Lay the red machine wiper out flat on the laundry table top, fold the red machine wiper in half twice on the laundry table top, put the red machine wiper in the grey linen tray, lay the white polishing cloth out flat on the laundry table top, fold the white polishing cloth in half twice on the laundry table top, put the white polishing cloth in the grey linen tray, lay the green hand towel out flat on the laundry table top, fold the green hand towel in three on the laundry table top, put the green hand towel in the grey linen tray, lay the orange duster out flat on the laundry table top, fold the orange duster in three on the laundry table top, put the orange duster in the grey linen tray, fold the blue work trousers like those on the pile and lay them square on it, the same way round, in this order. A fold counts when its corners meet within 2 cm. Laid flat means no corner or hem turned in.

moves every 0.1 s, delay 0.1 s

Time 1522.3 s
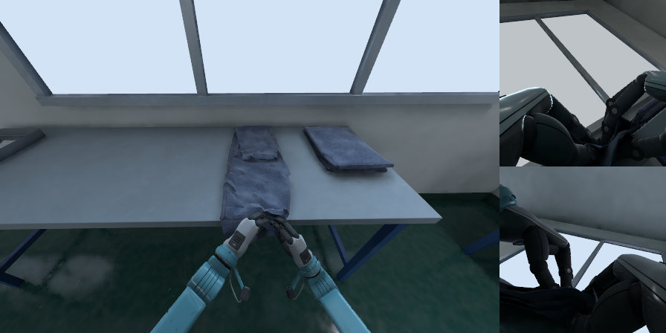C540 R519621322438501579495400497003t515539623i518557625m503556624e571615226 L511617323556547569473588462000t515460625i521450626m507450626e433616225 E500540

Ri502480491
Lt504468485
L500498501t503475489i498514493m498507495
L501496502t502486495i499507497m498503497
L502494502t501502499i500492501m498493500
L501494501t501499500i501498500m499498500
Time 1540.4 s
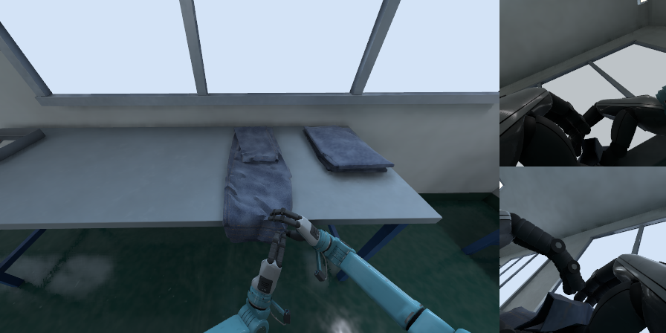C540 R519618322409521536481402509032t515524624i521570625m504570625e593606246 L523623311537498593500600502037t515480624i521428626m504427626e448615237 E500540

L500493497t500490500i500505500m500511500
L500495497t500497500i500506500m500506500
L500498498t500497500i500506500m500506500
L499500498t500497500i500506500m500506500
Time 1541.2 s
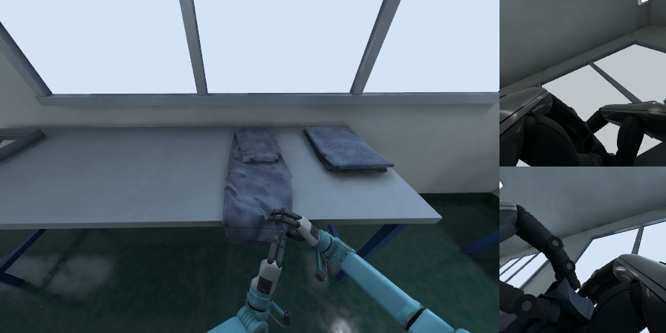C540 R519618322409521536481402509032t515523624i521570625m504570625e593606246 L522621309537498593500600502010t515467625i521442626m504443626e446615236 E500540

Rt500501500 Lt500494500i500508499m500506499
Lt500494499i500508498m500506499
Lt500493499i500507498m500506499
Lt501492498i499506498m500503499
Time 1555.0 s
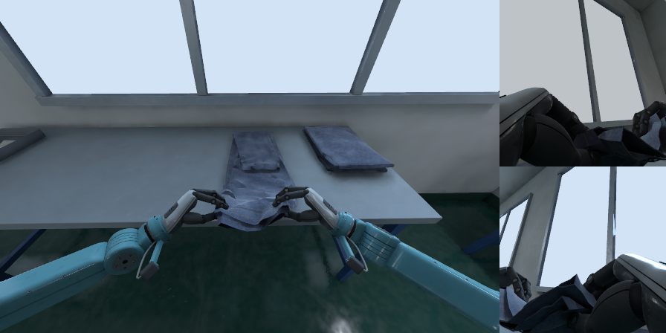C540 R519589316411542518480428567003t515539623i524556625m505558625e619585244 L482588316588542523484572433002t515465625i521449625m509448627e379581246 E500540

R499472498486500500500 L499472498486501499500e528540480
R498468498484500500500t504526488 L497470499483500500500
R498466499482500499500i496484493m500490495 L497469501482499500500
R499467499482501499500t504526488 L498468502482499500500
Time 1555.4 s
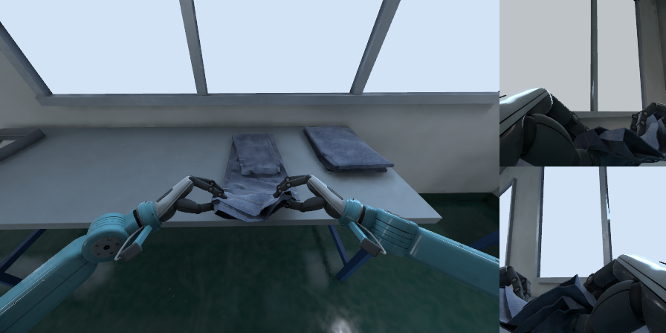C540 R518576315411545508480446582003t514539623i523556625m504558625e626566253 L482576314588545512483554418002t515465625i521450625m509448627e389595241 E500540

R500467499482501499500 L499467501482500499500
R499471498484500500500i500483493 L500470500484500499500
R500483499491500500500 L500483500490500500500
R500494499
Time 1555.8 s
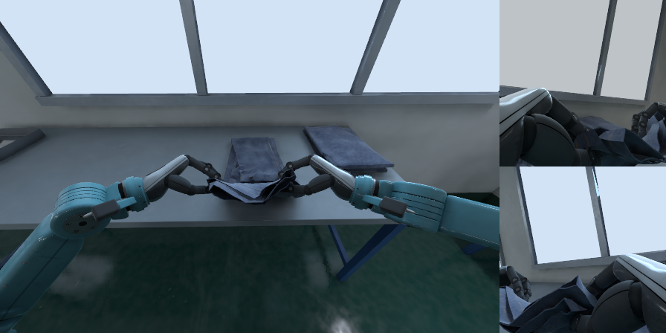C540 R518564314411546497480467592003t512539623i519555625m504558625e628550258 L481563314589546501484533407001t515465625i521450625m509448627e390592252 E500540

L500500500
hold
Rt506527488
hold
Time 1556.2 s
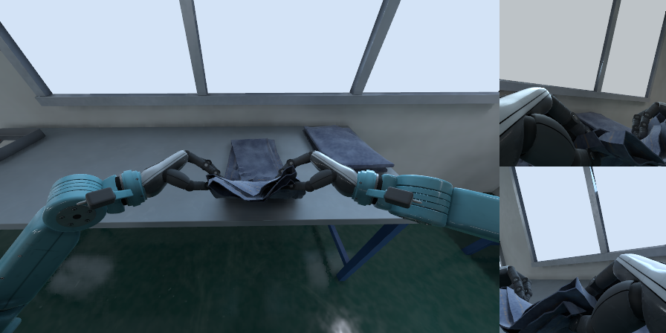C540 R518564314411546497480468593003t512539623i519555625m504558625e628550258 L481563314589546500483532407001t515465625i521450625m509448627e390592252 E500540

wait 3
R501499500499500500500 L499499500499500500500
R503499501498500500500 L497499500498500500500
R504499501498500500500 L496500500498500500500
R503500501498500500500 L497500499498500500500
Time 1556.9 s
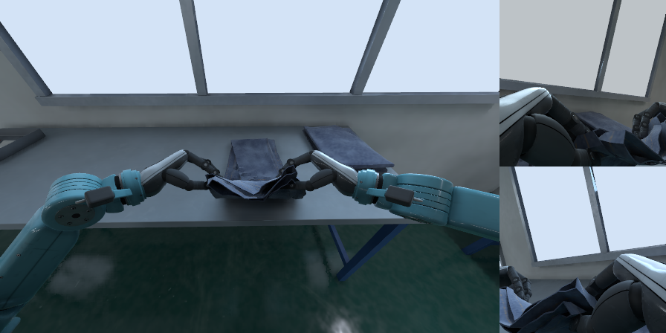C540 R518563314411546496480469593003t512539624i519555625m504558625e628549257 L481563314589546500483531406002t515465625i521450625m509448627e390591252 E500540

L498500499
hold
hold
hold
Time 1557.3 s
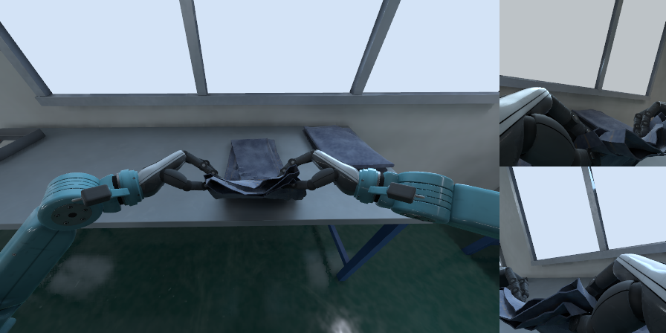C540 R519563315411546496480471594003t512539624i519555625m504558625e628548257 L480563314589546499483529406002t515465625i521450625m509448627e389591252 E500540

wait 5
B496500500
B483500500
B467500500
B454501500
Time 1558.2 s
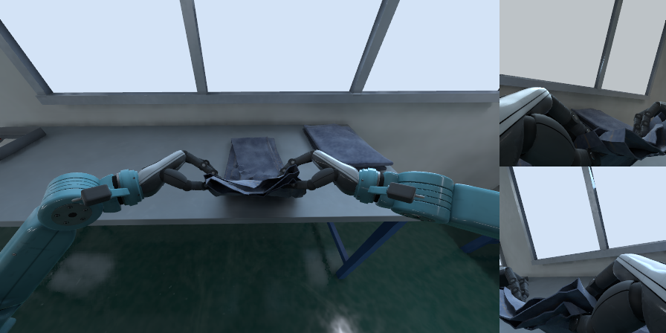C540 R519564314411546495480471594003t512539624i519555625m504558625e628548258 L480563314589546499483529406002t515465625i521450625m509448627e389590252 E500540

B449501500
B450500500
B459500500
B473500500
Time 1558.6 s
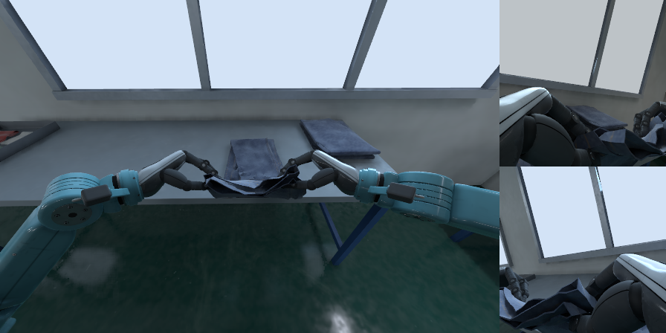C540 R519563315411546496480471594003t512539624i519555625m504558625e628548258 L480563314589546499483529406002t515465625i521450625m509448627e389591252 E500540

B489500500
hold
hold
hold
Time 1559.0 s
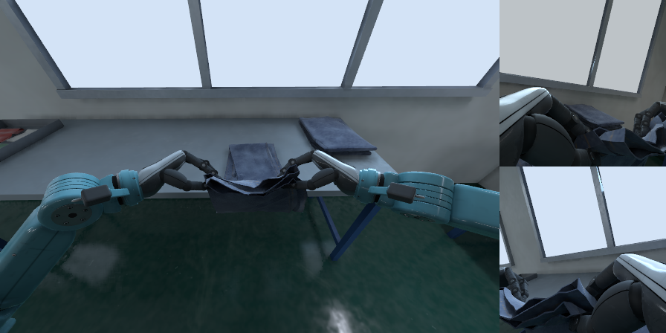C540 R519564315411546496480471594003t512539624i519555625m504558625e628548257 L480563314589546499484529406002t515465625i521450625m509448627e389591251 E500540

hold
hold
hold
L500500500
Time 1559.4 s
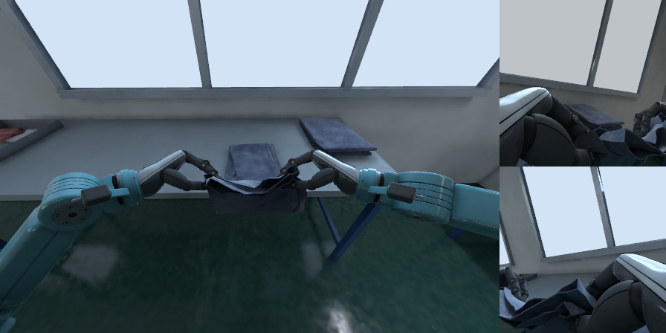C540 R519564315411546496480471594003t512539624i519555625m504558625e628548257 L480563314589546499483529406002t515465625i521450625m509448627e389591252 E500540

hold
hold
hold
hold
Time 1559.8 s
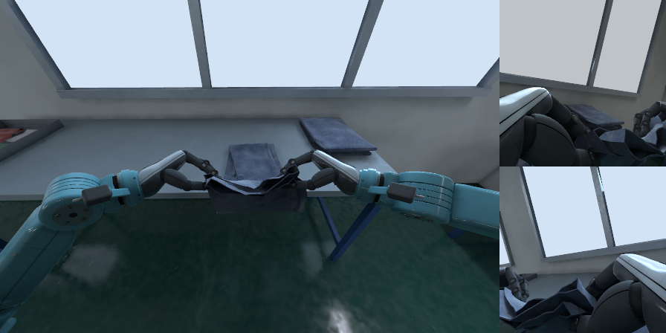C540 R519564315411546496480471594003t512539624i519555625m504558625e628548257 L480563314589546499483529406002t515465625i521450625m509448627e389591252 E500540

hold
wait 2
R500495506497499500500 L499495505497500500500
R499491512495499500500 L498491510495499500500
R499488515494499499500 L498489513494499500500
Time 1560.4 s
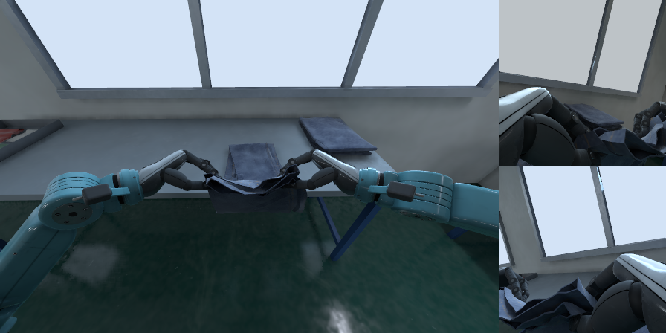C540 R519563316411546494480472594003t512539624i519555625m504558625e628547258 L480562315589546498483528405002t515465625i521450625m509448627e389590253 E500540

R499489514494499499500 L498490513494499499500
R500488514495500499500 L498489513494499499500
R501490516495500499500 L498490513495499500500
R501491516495500500500 L499490513496500500500
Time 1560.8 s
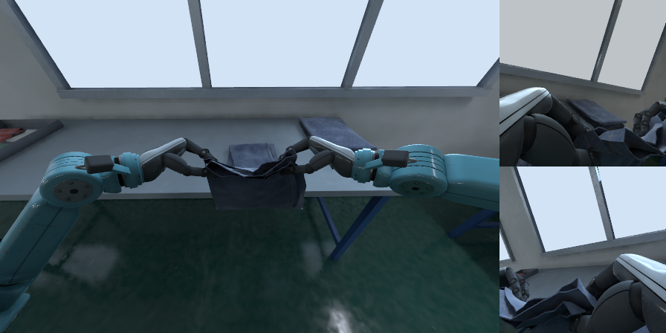C540 R518558321412546490478480596003t512539624i519555625m504558625e626535263 L480558320589545495485520403002t515465625i521450625m509448627e391587260 E500540

R500490518495500500500 L499489515495500500500
R499487522493499500500 L498486521494499500500
R498485526493499500500 L497485525493499500500
R498487527492499500500 L497487527492499500500
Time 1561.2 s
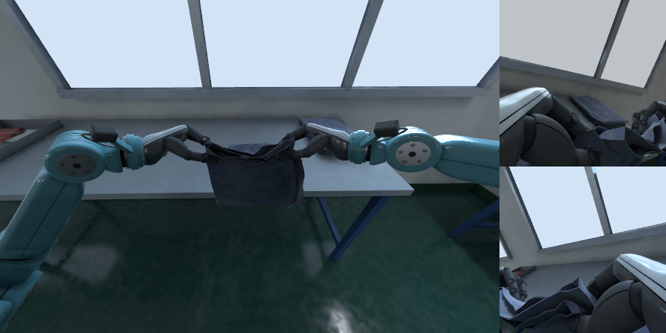C540 R518553331412545484478490597003t512539624i519555625m504558625e621535270 L479552328589545492486511402002t514465625i521450625m509448627e394582270 E500540

R498489526493499500500 L497490527492499500500
R499490526493500499500 L498491526493499499500
R499491524493500499500 L498493524494499499500
R500493520494500500500e488496513 L498494520495499500500
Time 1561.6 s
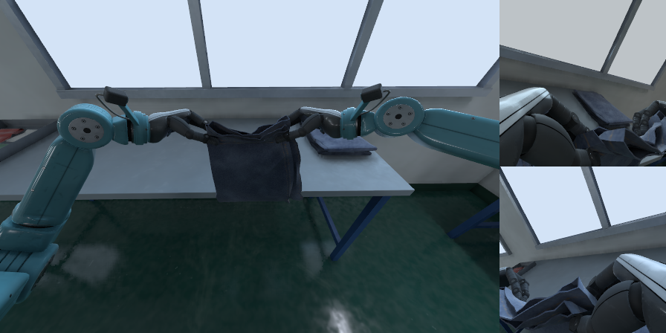C540 R517549340412544479476499597003t511539624i519555625m504558625e617535276 L479549338589543488486501401001t514465625i521450625m509448627e397578277 E500540

R500497514496500500500 L498496514496499500500
R501498507
hold
R501500499500500500500
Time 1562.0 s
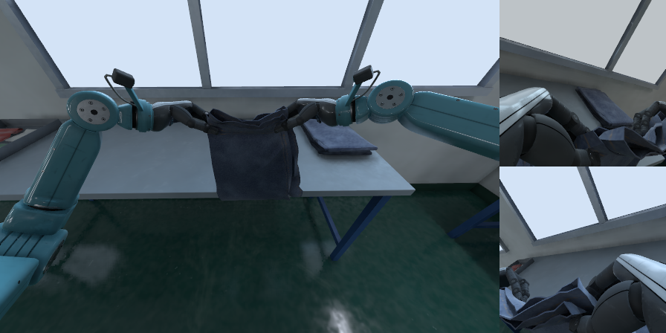C540 R517546346413542476476505597003t511539624i519555625m504558625e613534280 L478547344590542486487495401001t514465625i521450625m509448627e400574281 E500540

R501500500
hold
hold
hold
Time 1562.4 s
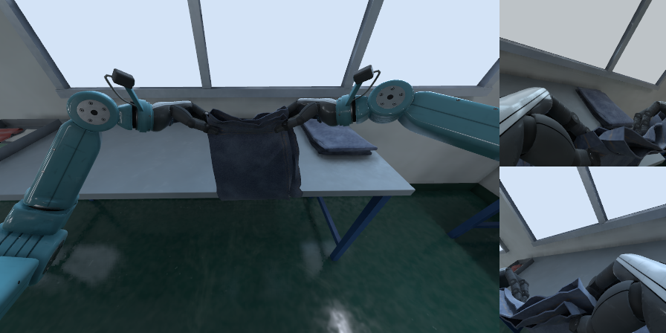C540 R517546346413542476476505597003t511539624i519555625m504558625e613534280 L478547344590542487487495401001t514465625i521450625m509448627e400574281 E500540

hold
hold
hold
hold
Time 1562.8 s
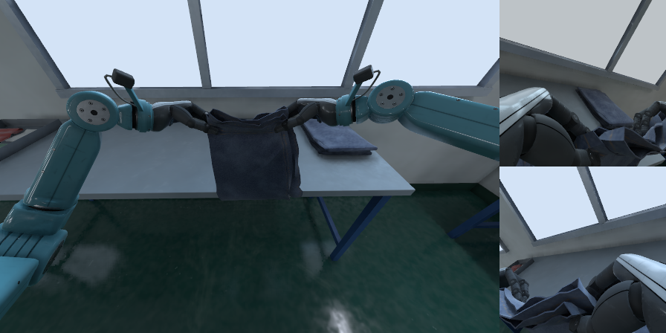C540 R517546346413542476476505597003t511539624i519555625m504558625e613534280 L478547344590542487487496401001t514465625i521450625m509448627e400574281 E500540

hold
R500496503496500500500 L499495503496500500500
R500492506493500499500 L498492505492500500500
R500493505494500499500 L498493504
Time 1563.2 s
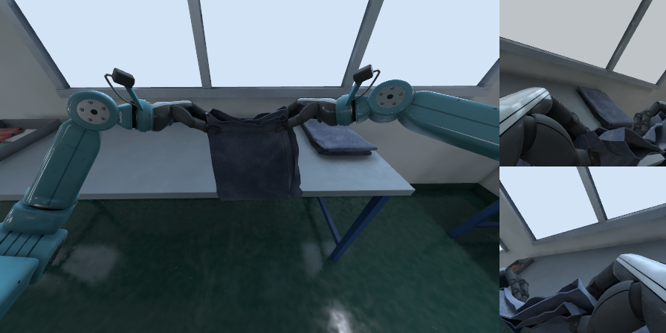C540 R517546346413542475476507597003t511539624i519554625m504558625e612534280 L478546344590542486488494401001t514465625i521450625m509448627e400574281 E500540

hold
hold
hold
hold
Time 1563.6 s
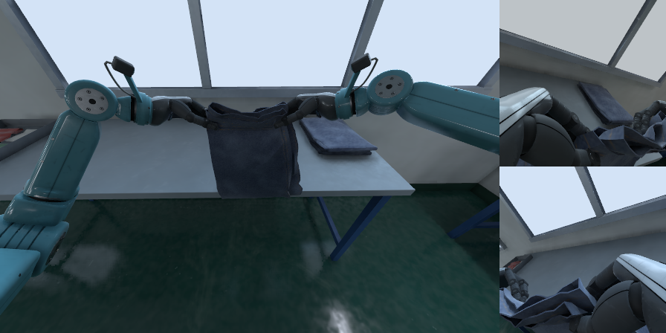C540 R517544347413541473476512596003t511539624i519554625m504558625e611532281 L478544345590541484488489401001t514465625i521450625m509448627e401571283 E500540

hold
hold
hold
B507500500
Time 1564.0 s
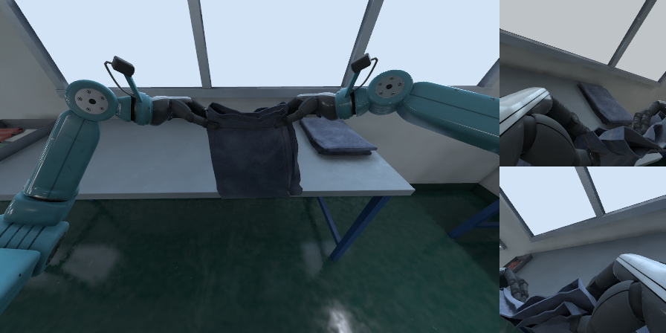C540 R517544347413541473476512596003t511539624i519554625m504558625e611532281 L478544345590541484488489401001t514465625i521450625m509448627e401571283 E500540

B520502499
B535503499
R500502504500500500500 L498502504499500500500 B546503498
B547503498
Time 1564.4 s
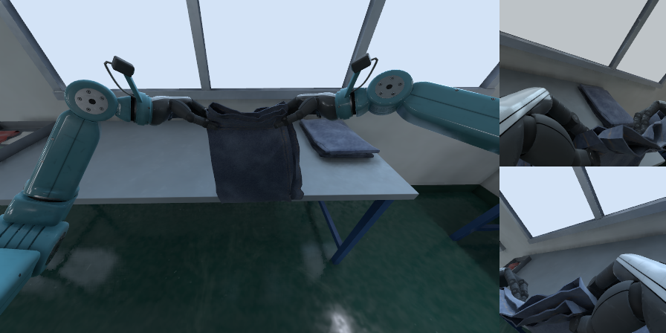C540 R517544348413541473476512596003t511539624i519554625m504558625e611532282 L478544345590541484488489401001t514465625i521450625m509448627e401572284 E500540

B540503499
R501499498 B526502499
hold
hold
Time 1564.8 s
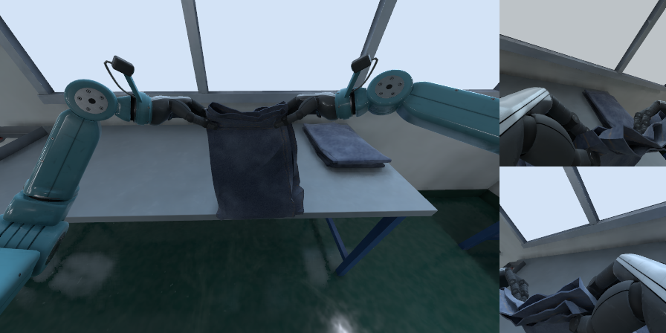C540 R517545347413541473476512596003t511539624i519554625m504558625e611532281 L478545345590541484488488402001t514465625i521450625m509448627e401571282 E500540

hold
hold
hold
hold
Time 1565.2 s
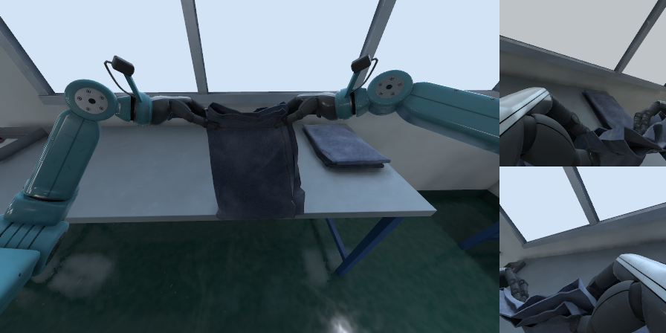C540 R517544347413541473476512596003t511539624i519554625m504558625e611532282 L478544345590541484488488401001t514465625i521450625m509448627e401571283 E500540

hold
R500500500 L500500500
hold
hold
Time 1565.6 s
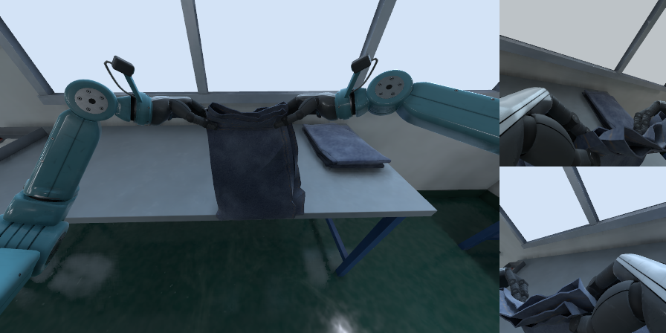C540 R516544348413541473476512596003t511539624i519554625m504558625e611532281 L478544345590541484488488401001t514465625i521450625m509448627e401571283 E500540

hold
hold
hold
hold
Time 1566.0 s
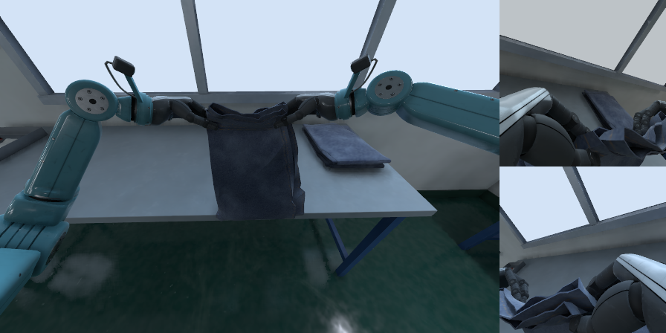C540 R516544348413541473476512596003t511539624i519554625m504558625e611532281 L478544345590541484488488401001t514465625i521450625m509448627e401571283 E500540

R499503508496500498500 L497502507496500501500
R497506516493500497500 L495505515492499502500
R495508520491500496500 L494507520491499503500
R496508520491500496500 L494508520491499503500
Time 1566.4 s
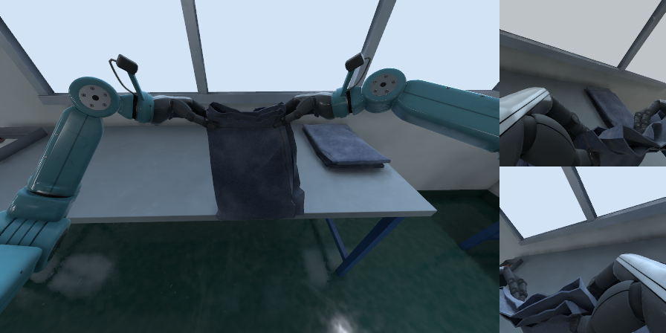C540 R516546351414541471476517596003t511539624i519554625m504558625e608532284 L477546348589541482488483402001t514465625i521450625m509448627e402570285 E500540

R498508519493500496500 L496508518492499502500
R499509517494500497500 L498508516494500502500
R500509516495500498500 L498508517495500501500
R500508515496501499500 L497508516496499501500
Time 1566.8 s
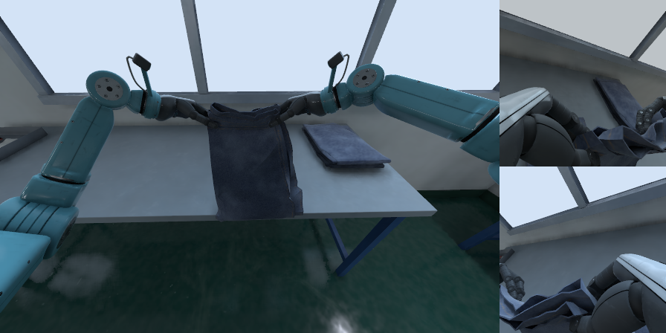C540 R514549358416542466477529593003t511538624i519554624m504558625e599532290 L476549355588542478489472405001t514466625i521450625m509448627e406566288 E500540

R500505510498501499500 L498505510497499501500
hold
R501499500
hold
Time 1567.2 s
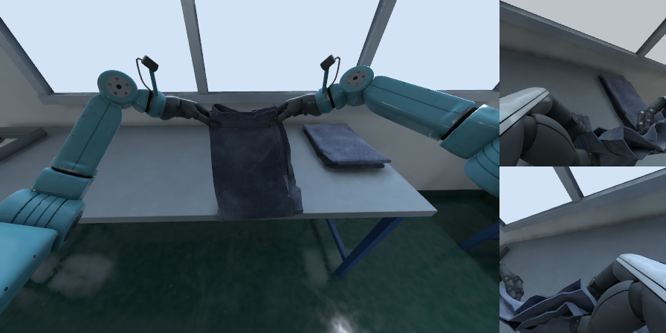C540 R514552362416541465478533592003t511538624i519554624m504558625e594533293 L476551359588541476490467406001t514466625i521450625m509448627e408564290 E500540

hold
hold
hold
hold
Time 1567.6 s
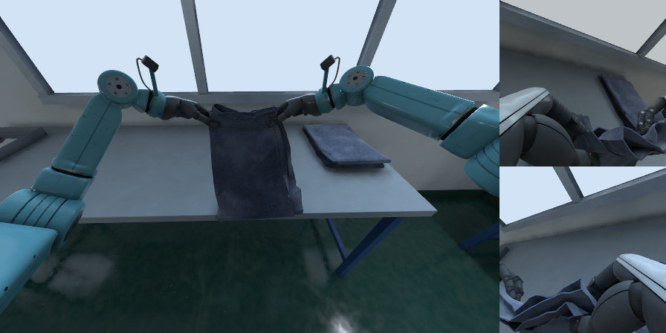C540 R514552362416542465478533592003t511538624i519554624m504558625e594533293 L476551359588541477490467406001t514466625i521450625m509448627e408564290 E500540

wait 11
R501499499 L498500499
R501499497 L498500498 B502500500
R501499496 L499499496 B504500500
R502500496 L499499496 B505500500
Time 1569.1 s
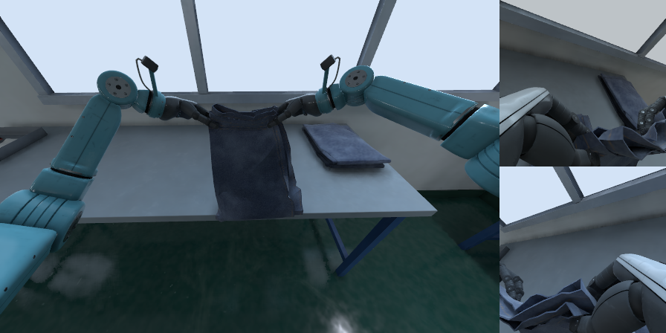C540 R514552362416542465478533592003t511538624i519554624m504558625e595533293 L475551359588541477490467406001t514466625i521450625m509448627e408565290 E500540

R502500494 L499500495 B506501500
R502499492 L499499493 B506501500
R501499492 L499499492 B507501500
R502499491e508495495 L499499491 B509500500
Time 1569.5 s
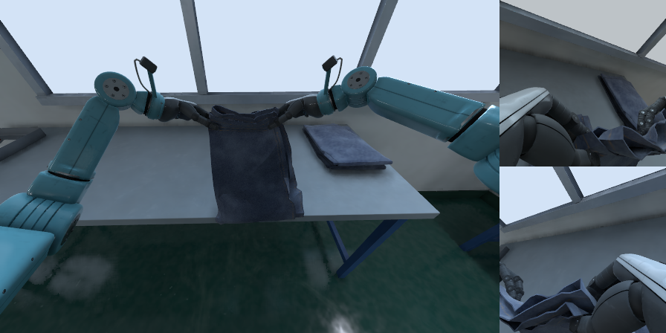C540 R514552359416542465478533592003t511538624i519554624m504558625e598533291 L476551356588541477491467406001t514466625i521450625m509448627e406566289 E500540

R502500490 L500500490 B510500500
R502500489 L500500489 B511501500
R502499487 L499499487 B511501500
R501499486 L499499487 B512501500
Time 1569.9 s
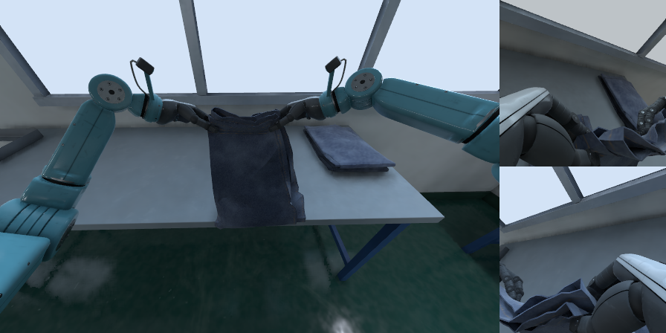C540 R515552355416542465478533592003t511538624i519554624m504558625e601532289 L476551352588541477491467406001t514466625i521450625m509448627e405567287 E500540

R503500485 L500500486 B513501500
R503500485 L500500486 B514501500
R502499485 L499500485 B514501500
R502499484 L499499484 B515501500
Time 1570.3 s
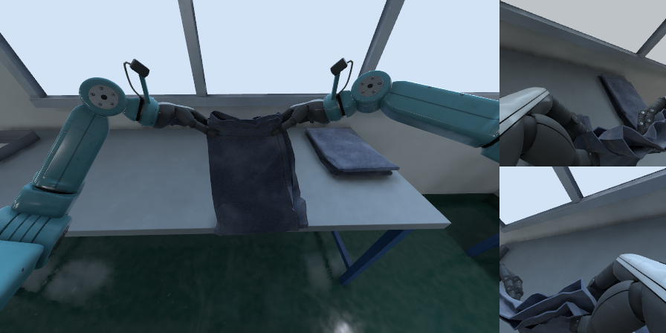C540 R515552349416542465478533592003t511538624i519554624m504558625e606531286 L477551346588541477491467406001t514466625i521450625m509448627e401570285 E500540

R502499483 L500499484 B515501500
R503500483 L500500484 B516501500
R502500482e510495490 L500499483 B516501500
R502500482e510493489 L500499482 B516501500
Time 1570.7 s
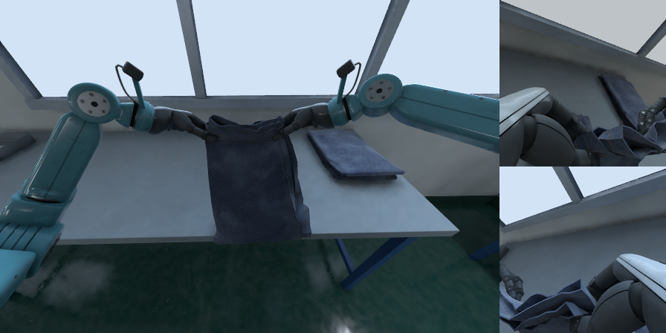C540 R516552343416542465478533592003t511538624i519554624m504558625e610531282 L477551340588541477491467406001t514466625i521450625m509448627e399571282 E500540

R502499481e510496490 L500499482 B517501500
R503499481e510498490 L500500482 B517501500
R503500482 L500501483 B517501500
R502498481 L500498482 B517501500
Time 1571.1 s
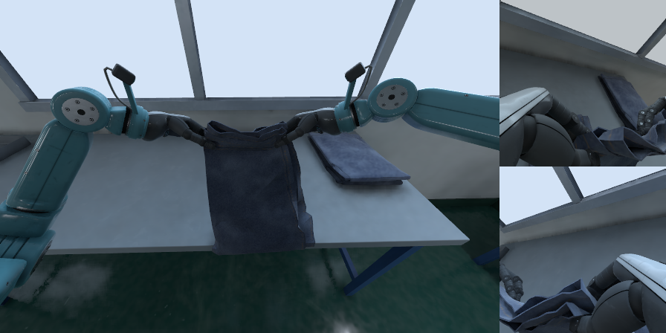C540 R516552335416542465478533592003t511538624i519554624m504558625e614529278 L478551332588541477491467406001t514466625i521450625m509448627e397572279 E500540

R502499480 L500499481 B516501500
R502500482 L500500483 B516501500
R502500482 L500500482 B516502500
R502499482 L500499482 B516502500
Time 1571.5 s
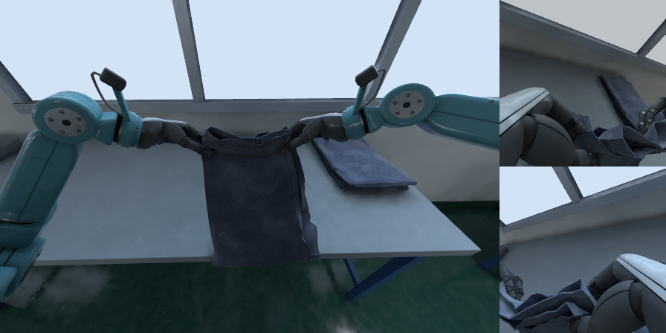C540 R517552328416542465478533592003t511538624i519554624m504558625e617528274 L478551325588541477491467406001t514466625i521450625m509448627e394574276 E500540

R502500482 L500499483 B516501500
R502500483 L500499484 B516501500
R503500484 L500500485 B515501500
R502499484 L499500485500501500500 B514501500
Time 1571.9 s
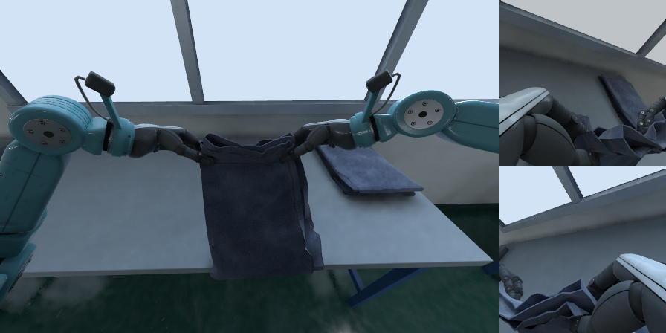C540 R517552320416542465478533592003t511538624i519554624m504558625e621528269 L479551317588541477491467406001t514465625i521450625m509448627e391574273 E500540

R501499484 L500499485 B513501500
R502499485e505496491 L500499486 B512501500
R502500487 L500500487 B512500500
R501500487 L499500488 B511500500
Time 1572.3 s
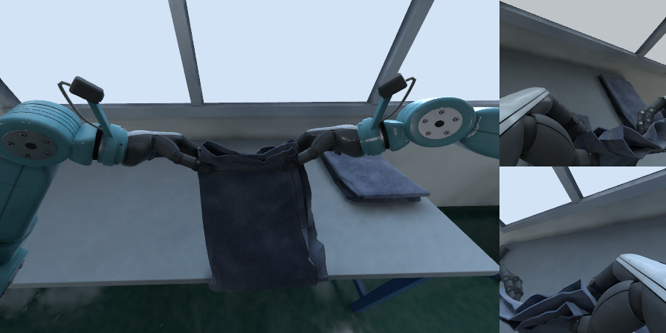C540 R518552314416542465478533592003t511538624i519554624m504558625e623527266 L479551312588541477490467406001t514465625i521450625m509448627e389575271 E500540

R502500488 L500500490 B510501500
R502499489 L499499490 B510501500
R501499490 L499499490 B509501500
R501500491 L499500492 B507501500
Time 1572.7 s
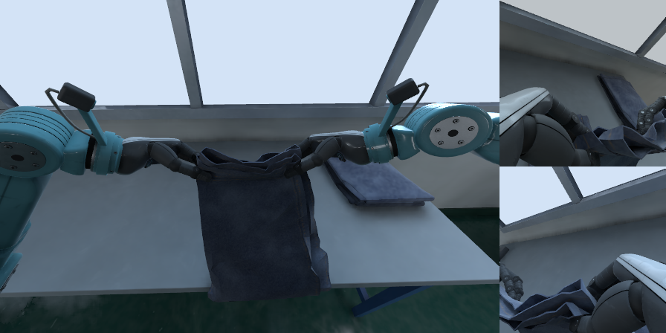C540 R518552311416542465478533592003t511538624i519554624m504558625e625528263 L479551308588541476490468406001t514465625i521450625m509448627e388575270 E500540

R501500492 L499500494 B506500500
R501499493 L499499494 B505500500
R502499495 L500500496 B504500500
R501499496 L499500497 B503500500
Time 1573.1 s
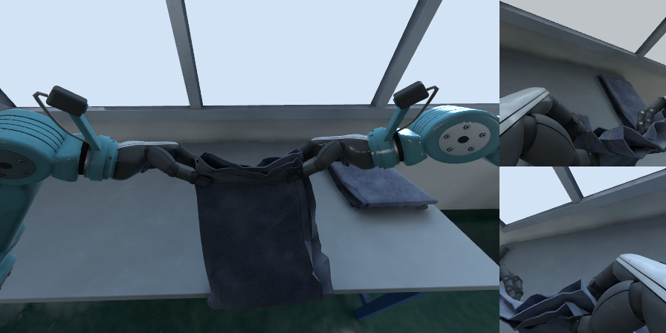C540 R518552308416542465478533592003t511538624i519554624m504558625e625528262 L480551305588541476490468406001t514465625i521450625m509448627e388575269 E500540

hold
R501500498 L499499499
hold
hold
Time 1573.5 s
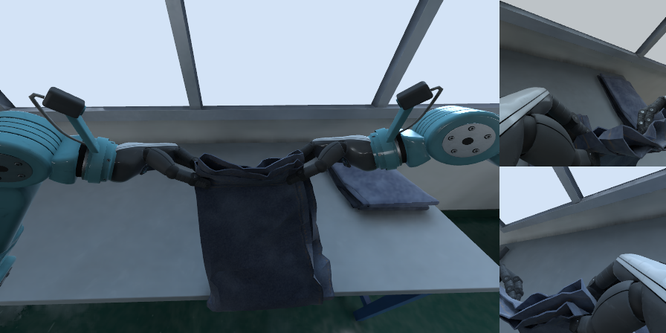C540 R518552307416542465478533592003t511538624i519554624m504558625e626528261 L480552304588541476490467406001t514465625i521450625m509448627e387575268 E500540

hold
R500500500 L500500500
hold
hold
hold
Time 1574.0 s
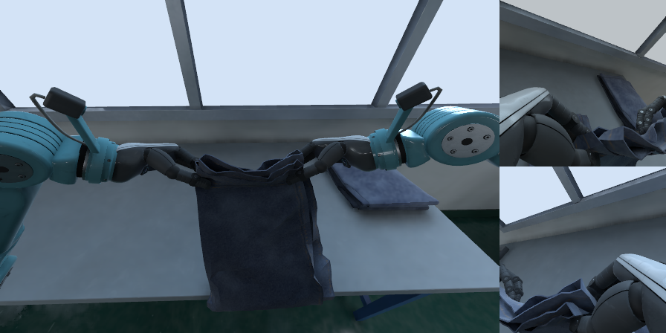C540 R518552307416542465478533592003t511539624i519554624m504558625e626528261 L480552304588541476490467406001t514465625i521450625m509448627e387575268 E500540

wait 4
R500494504499500500500 L498495505499499500500
R500491510498499500500 L496493511497499500500
R499498518496499499500 L496499518496499501500
R498509523495500498500 L497508523495499502500
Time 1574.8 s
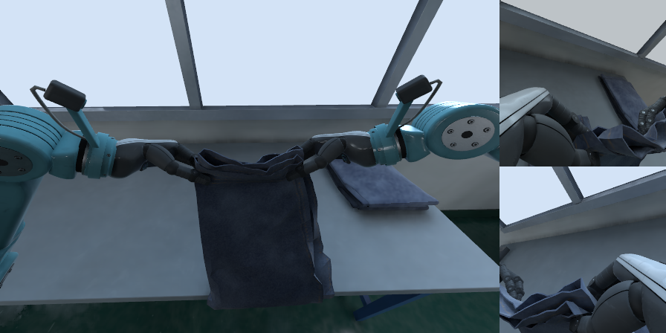C540 R518550309416541464478534591003t511538624i519554624m504558625e624527264 L479550307588541476491465407001t514465625i521450625m509448627e388574271 E500540

R499515525494501497500 L497514525494499502500
R499516525494501497500 L498516524494500502500
R499518524495501497500 L498518523494500502500
R500521523495501497500 L497520523495499502500
